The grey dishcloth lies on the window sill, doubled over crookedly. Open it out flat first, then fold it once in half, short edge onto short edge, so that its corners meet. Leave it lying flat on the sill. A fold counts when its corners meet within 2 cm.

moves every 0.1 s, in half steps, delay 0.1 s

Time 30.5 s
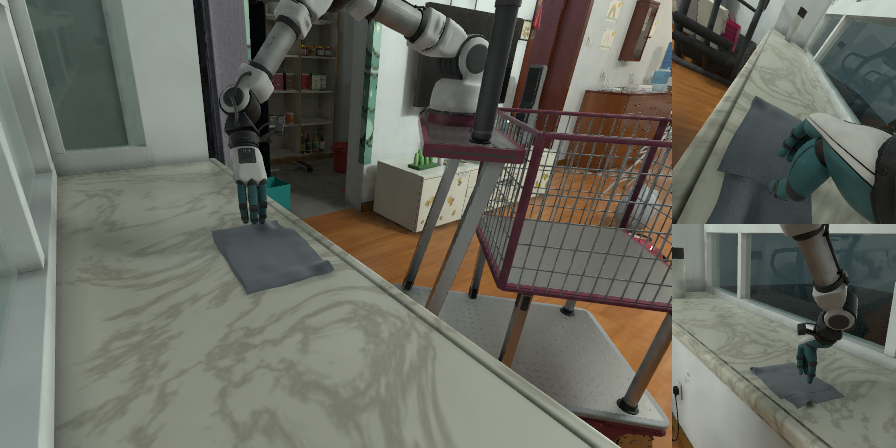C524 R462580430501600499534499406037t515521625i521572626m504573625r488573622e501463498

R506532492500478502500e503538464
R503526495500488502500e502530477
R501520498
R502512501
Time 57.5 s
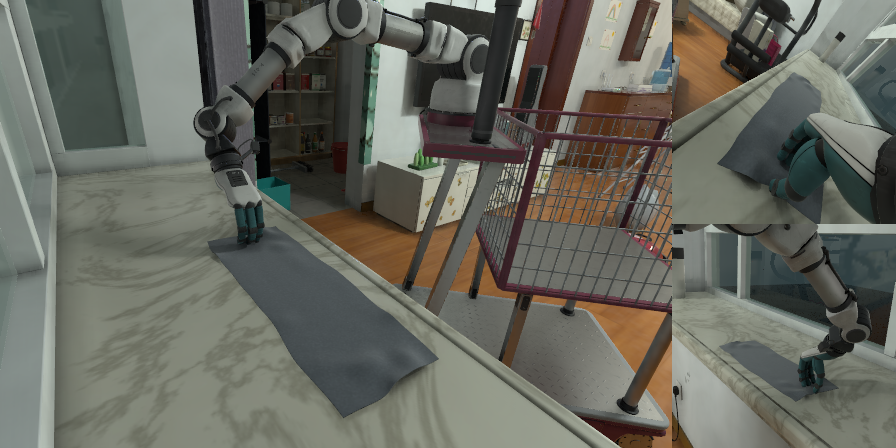C524 R458588426501600499557499418026t516523624i521564625m504565625r487563622e501478488

Ri500496500m500495500r500494500
R504508501i500495500m500495500
Ri500495500m500495500r500495500
Ri500495500m500495500r500494500
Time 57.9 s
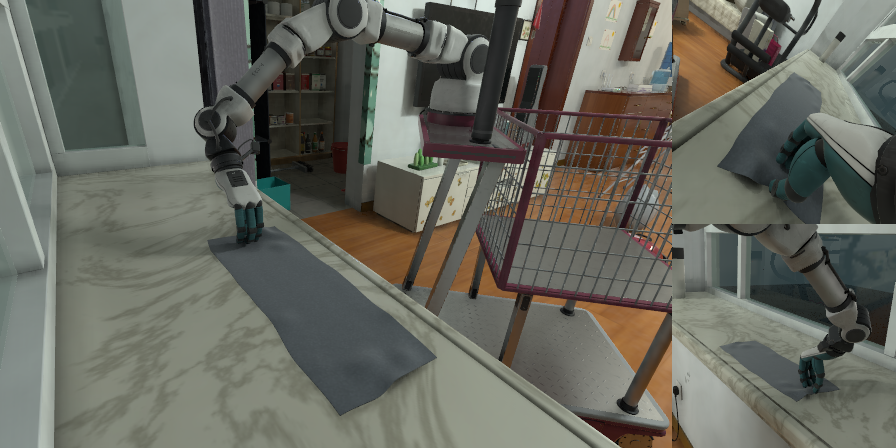C524 R458588426501600499557498418023t516521624i521559626m504560625r487557622e502478488

Ri500494500m500495500r500494500
Ri500495500m500495500r500494500
Ri500495500m500495500r500494500
Ri500495499m500495500
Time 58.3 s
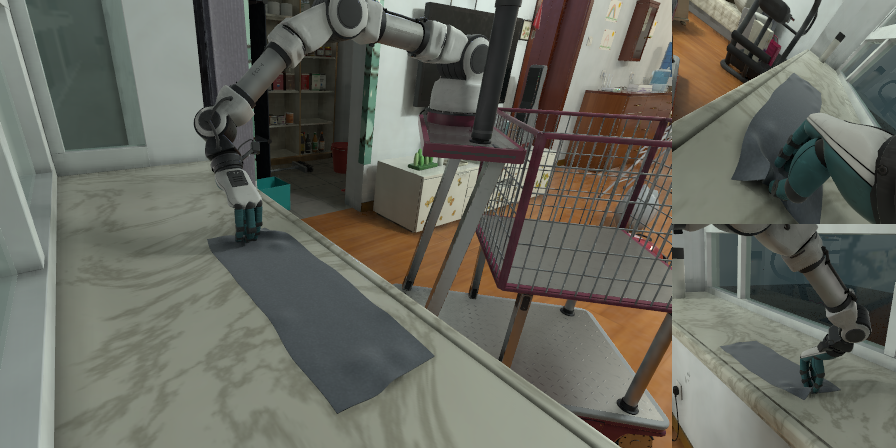C524 R458588426501600498557498418017t516521624i521552626m504555625r487550622e501478488

Ri500495499m500495500
Rt500513498i499495498m500498499
Rt502530492i498486494m500494497
Rt504545481i497479488m501490493
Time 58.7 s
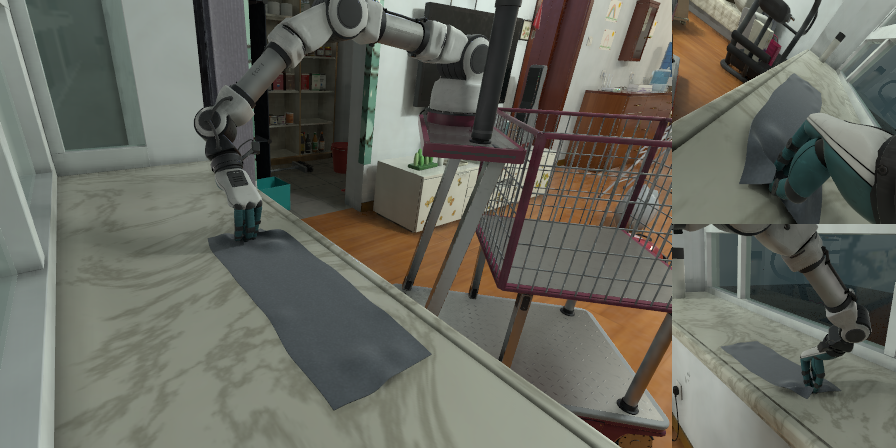C524 R458588426501600499557498418008t515525624i521546624m504550625r487547622e501478488

Rt506542479i497478486m501488493
R508494498m500489495
R509470494t507528484i497481488e501478506
R511450487t508528484m501489495
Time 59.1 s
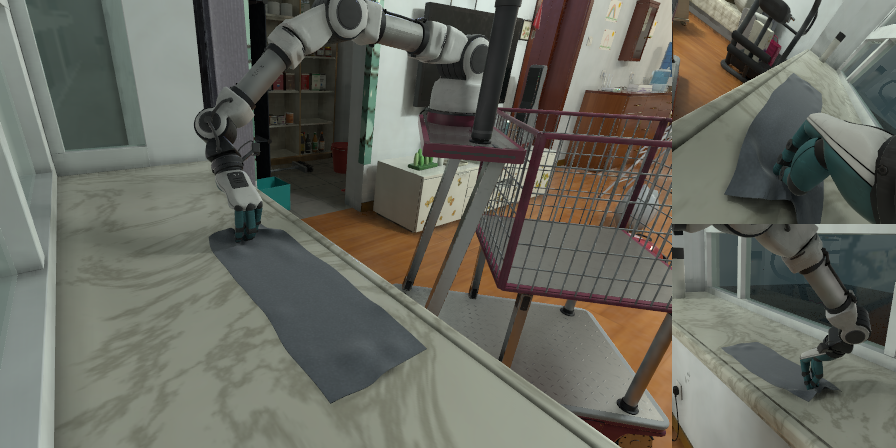C524 R459587425501600499557498418000t512544619i520541622m504546623r487546622e502476489

R510452489t508529483m501488494
hold
Rt508530483m502487494
R502498500i498484490m501491494r500504500
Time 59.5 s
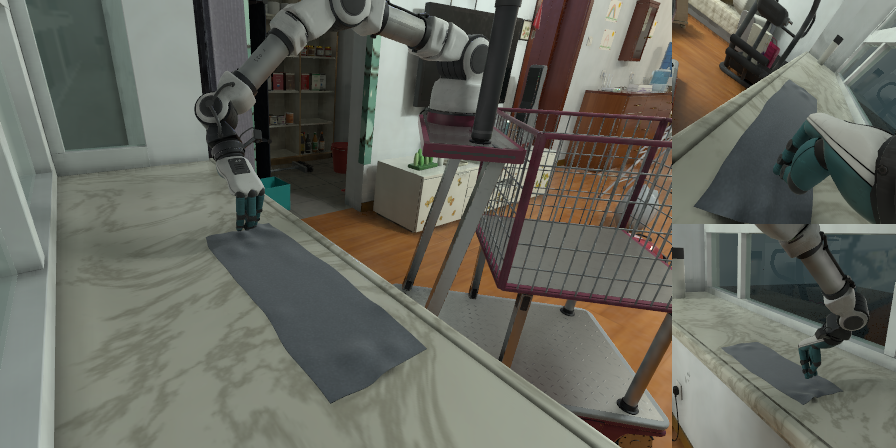C524 R460581424501600499557498418000t512544620i520542622m504546624r487546622e503472488

Rt507527486i498486492m501493495
R496498507t506522488i499489493m501495495r500504500
R478506526498500500500t504511494i501501499m500501498r500506500
R468510535496500499500t502495500i503513503m499509501r500509500
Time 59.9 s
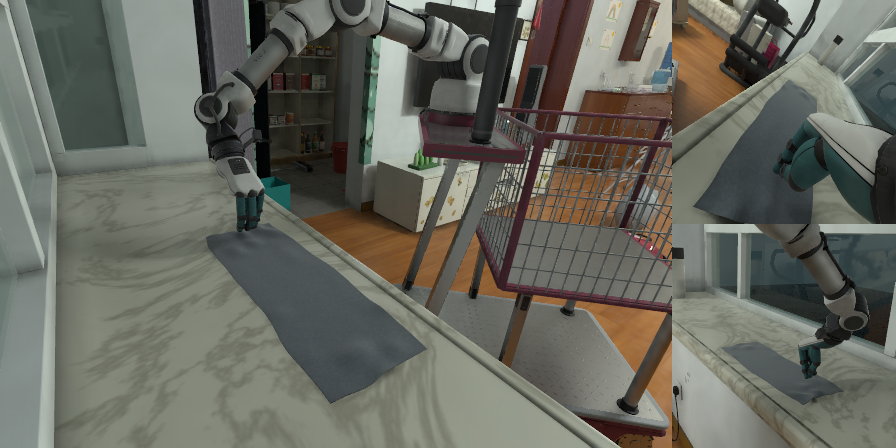C524 R459581425502600498557498418000t512546620i520544623m504548624r487551622e502473490

R478506526t501473504i503525504m498525504r500522500
Rt500468504i502526503m499522503
Rt500475503i501522501m500517501
Rt500490500i499511499m501509499r500508500
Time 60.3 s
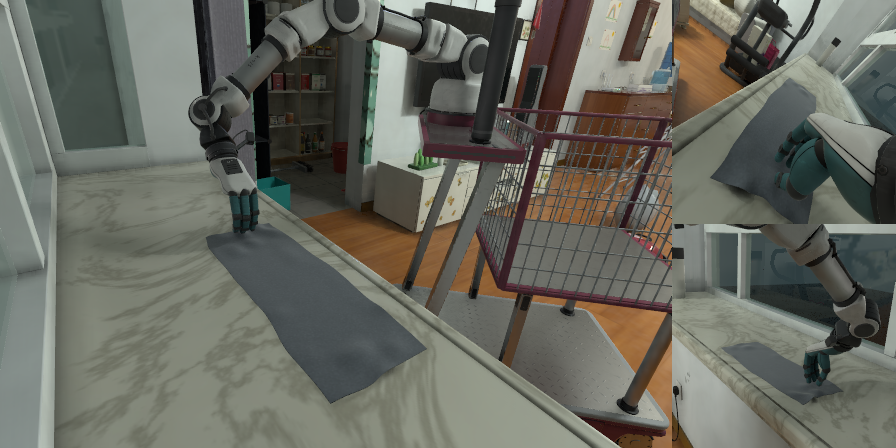C524 R455582429502600497557496418034t513521623i524570627m502571627r487571622e500475492

Rt501498500
Ri498501499
Rt501501501m501500500
R500502500
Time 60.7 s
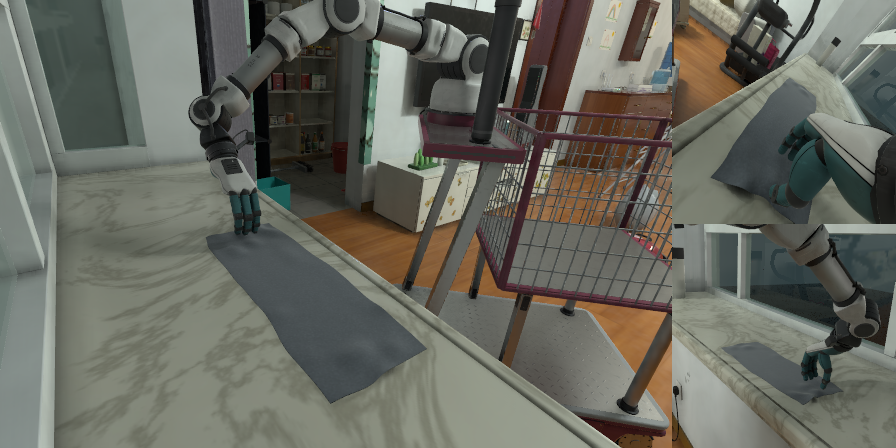C524 R455582429502600497557496418046t514516623i522577626m503577626r487577622e500475492

R500516500
R502526501i499499499m500499499
R502526501t501500500
R502520501i499499500
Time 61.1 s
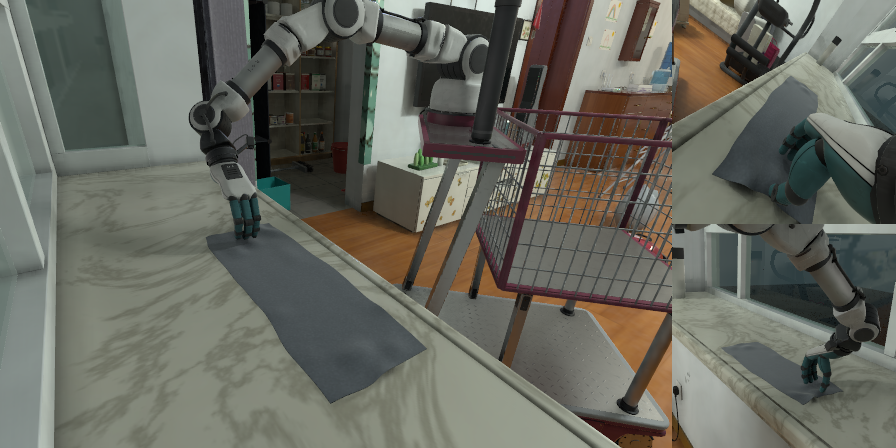C524 R455587429502600497557496418044t514517624i521576625m504576625r487577622e500479491

R502510500
Rt500501501i500498500m500498500r500497500
Rt500504501i500495500m500495500r500494500
Ri500495500
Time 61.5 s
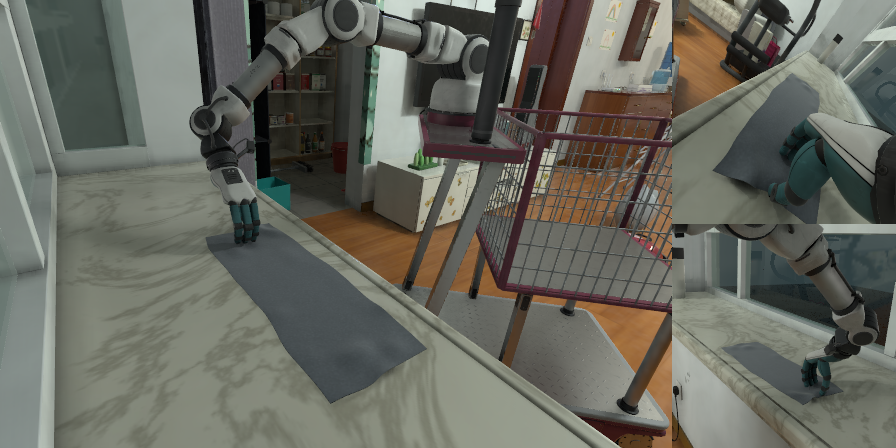C524 R455587429501600497557497418042t515518624i521575625m504575625r487575622e500479491

Rt500504500i500495500m500495500r500494500
Rt500504500i500495500m500495500r500494500
Rt500505500i500495500m500495500r500494500
Rt499500500i500495500m500495500r500494500
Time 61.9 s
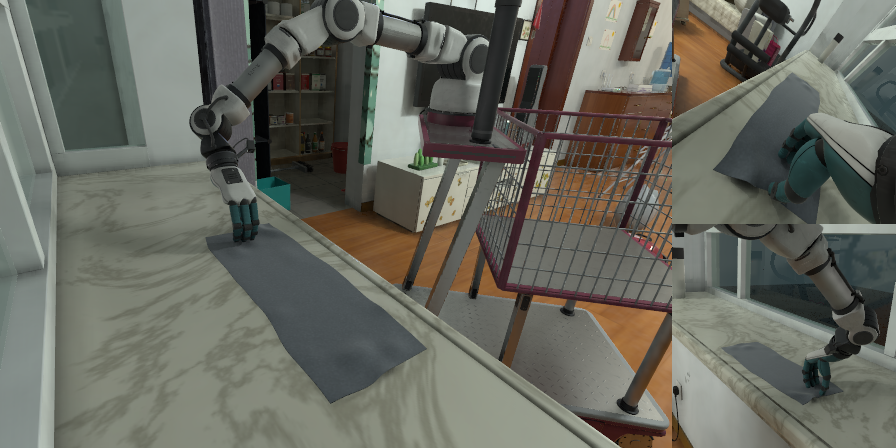C524 R455587429501600498557497418034t516519624i521568625m504568625r487567622e500479491

Ri500495500m500495500r500494500
Ri500495500m500495500r500494500
Ri500495500m500495500r500494500
Ri500495500m500495500r500494500
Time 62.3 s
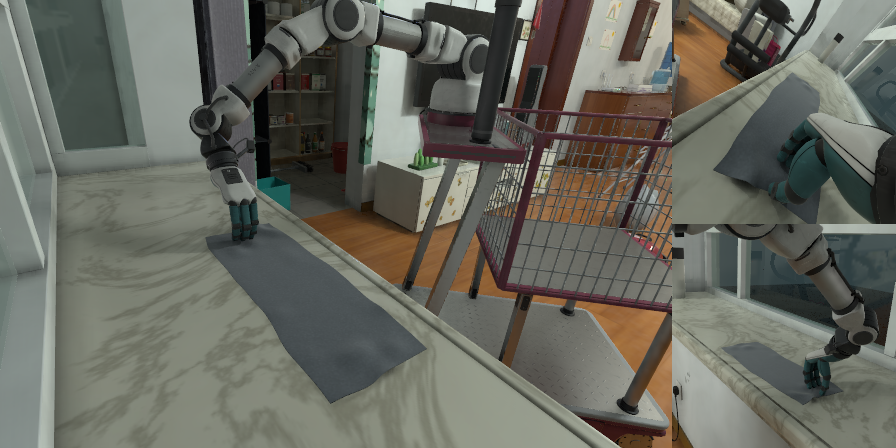C524 R455587429501600498557497418029t515518624i521562625m504562625r487560622e500479491

Ri500495500m500495500r500494500
Ri500495500m500495500r500494499
Ri500494500m500495500r500494499
Ri500494500m500495500r500494500
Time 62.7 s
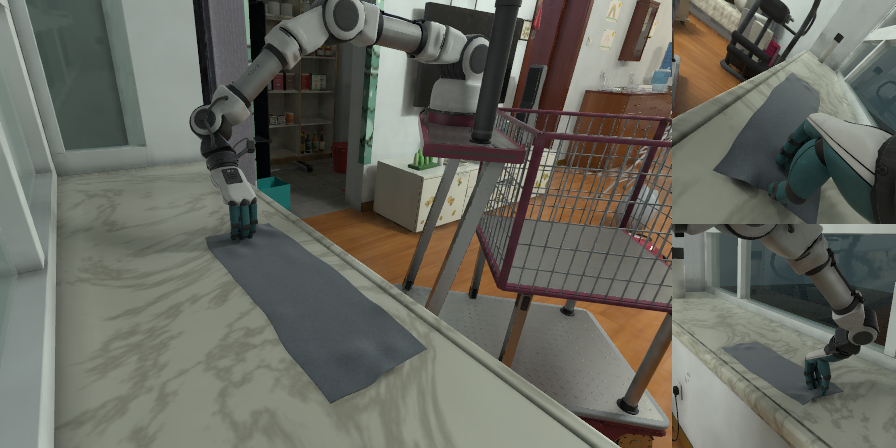C524 R455587429501600498557497418023t515518624i521556626m504556625r487553622e500479491

Ri500494499m500495500r500495500
Ri500494499m500495500
Ri500495499m500495500
Rt500515498i499494498m501497498
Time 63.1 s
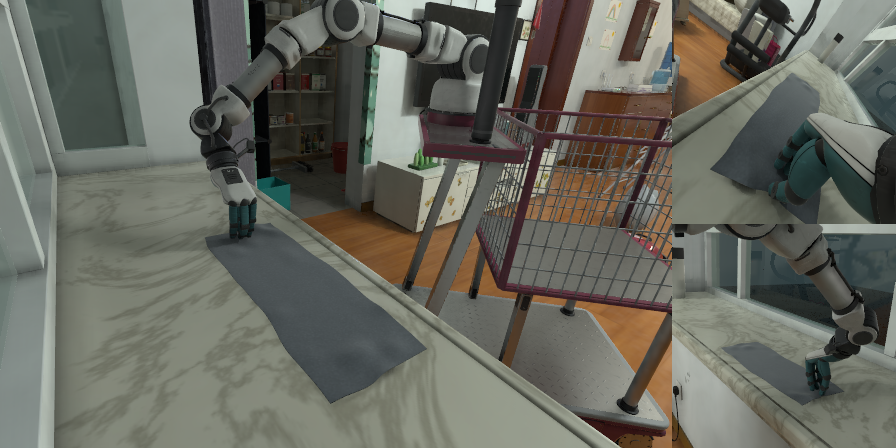C524 R455587429501600498557497418017t515518624i521550625m504550626r487547621e500479491

Rt502533491i498485493m501492495
Rt505547481i498478488m501489493
Rt505539481i498480488m501489494
Rt506533483i497480487m501491496
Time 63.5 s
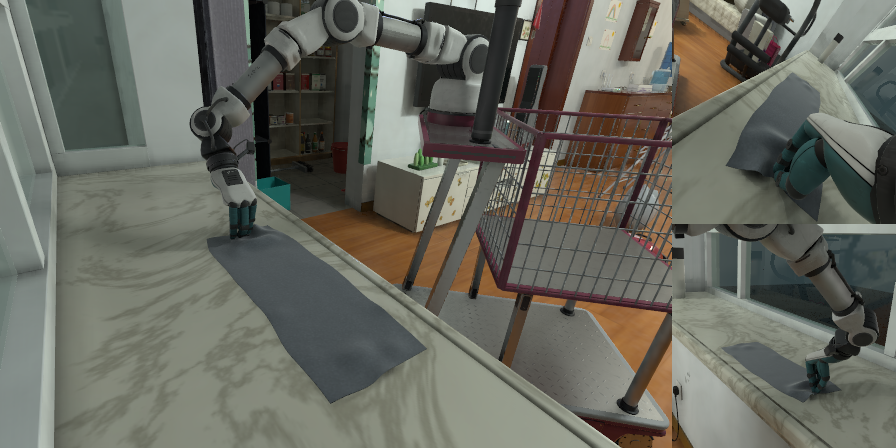C524 R455588429502600497557497418000t514538620i521543623m505544622r487547621e500480491

Rt507532483i497479487m501490495
Rt507533482m501490495
hold
Rt507533482
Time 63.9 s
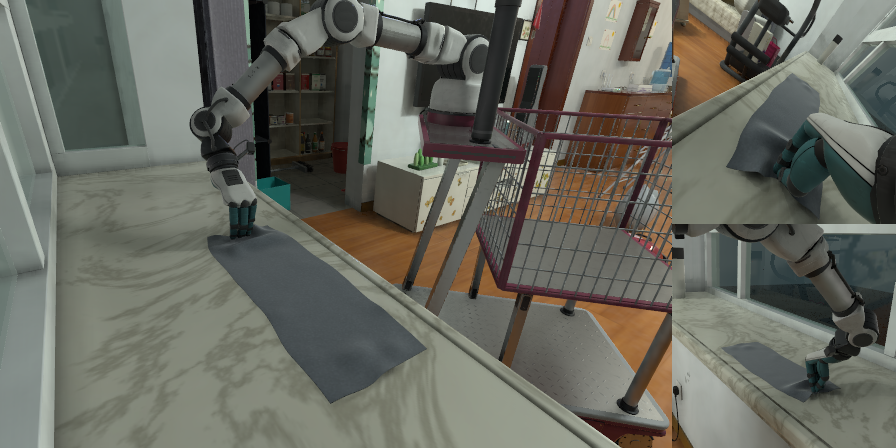C524 R455588429502600497557496418000t513540621i521543623m504543623r487547621e500480491

hold
R502498500
hold
R502498500
Rt507532481
hold
R502496501t507532482
R502484501t506525487i498485491m501495496r500503500
